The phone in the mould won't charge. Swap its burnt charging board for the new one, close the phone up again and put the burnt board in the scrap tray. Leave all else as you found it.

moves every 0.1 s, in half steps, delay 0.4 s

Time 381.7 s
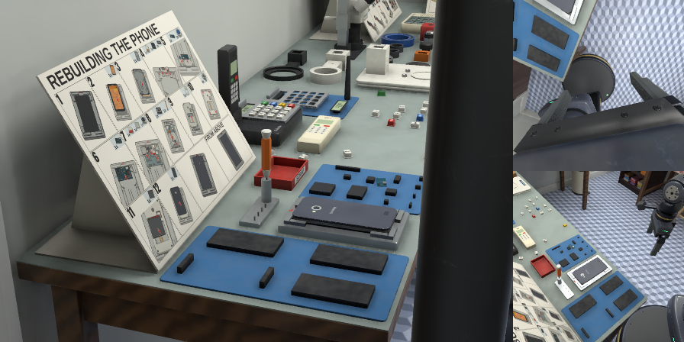C524 R569598466500600500591500542110e549511389

hold
B500498502
B500492506
B500485512
B500477518
B500469523
B501463528
B501457534
B501450539
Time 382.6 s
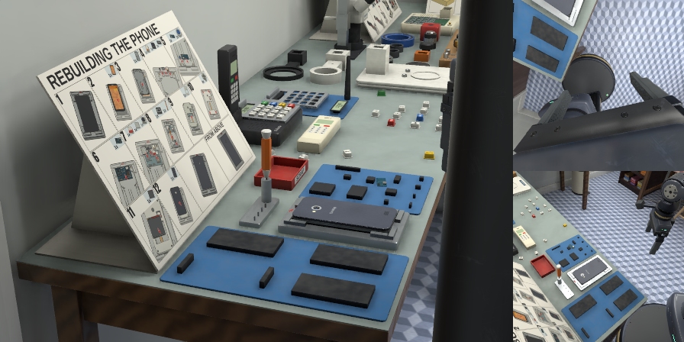C524 R570598468500600500590500545110e552511391

B501444543
B502440547
B503437549
B503434552
B502430555
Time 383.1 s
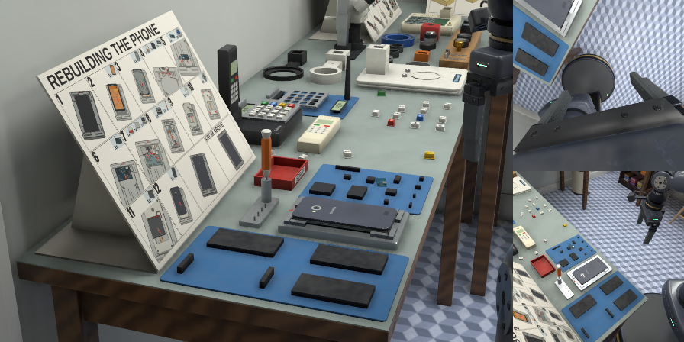C524 R579598480500600500583500555110e569511400

B502429555
B503428556
B503430555
B503430555
B503432553
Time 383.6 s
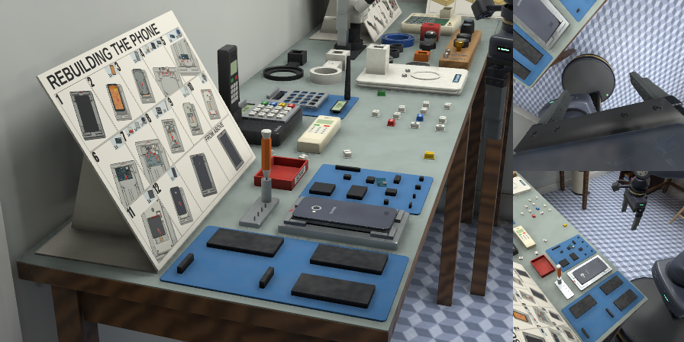C524 R589598501500600500571500571110e594511420

B503434551
B502438549
B501443545
B501447541
B501452537
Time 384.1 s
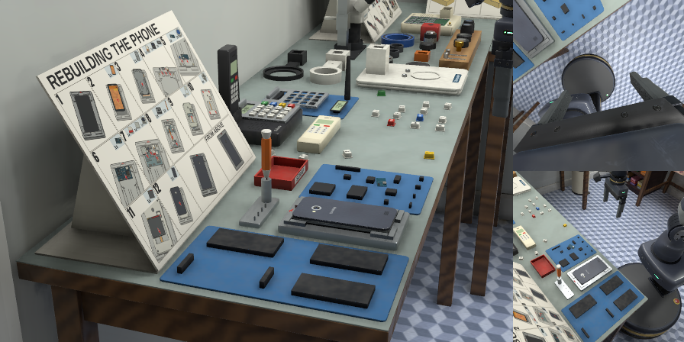C524 R595598525500600500555500584110e617511446

B501459532
B501466526
B501474521
B500481515
B500488509
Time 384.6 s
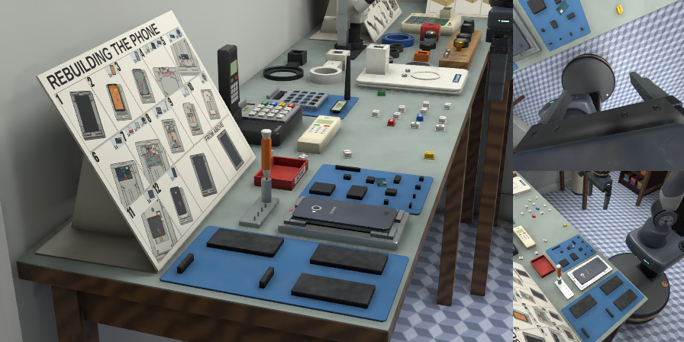C524 R596598543500600500541500591110e630511470

hold
hold
hold
hold
R498502498
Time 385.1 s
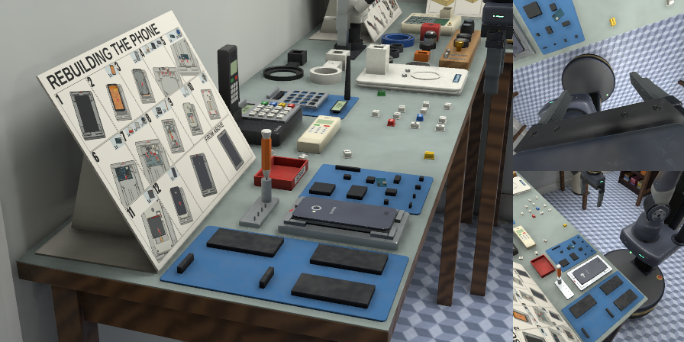C524 R595598550500600500535500594110e635511481

R480508490
R459516478500500500494
R438526463
R423532452500500500490
R416534447
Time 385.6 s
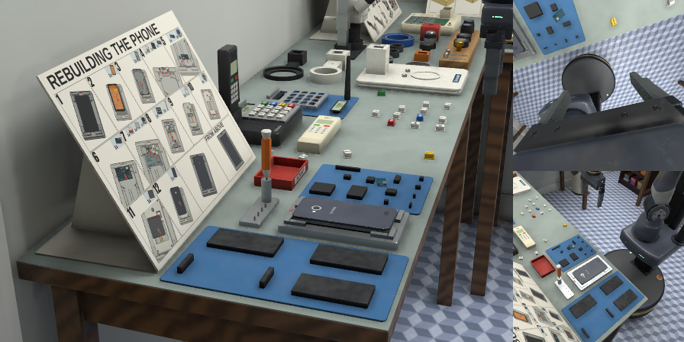C524 R595598550500600500536500593110e635511481

R416536445500500502495
R416538445
R416538445498500502496
R416536445
R414536446498500500496
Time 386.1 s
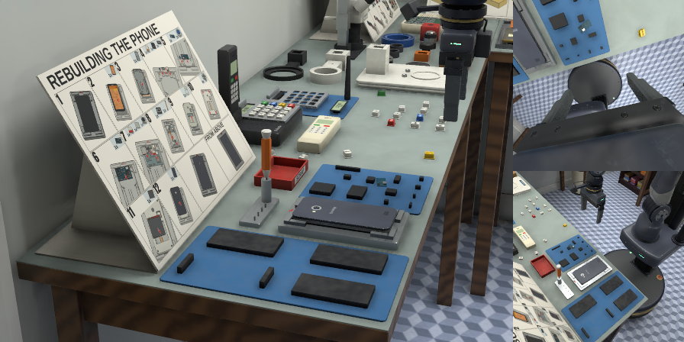C524 R576606538501600501536499593096e631511485

R412536448
R412536448500500502496
R413534450
R420534455
R440542467
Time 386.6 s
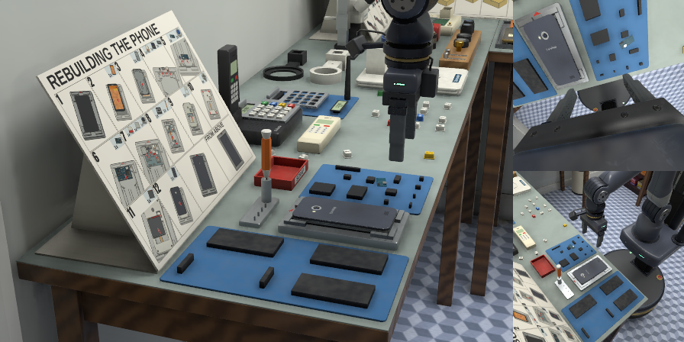C524 R553616523501600500535500593087e618513489

R463548479
R484542491
R498530498498500502503
R502516502
R502504502500500500497
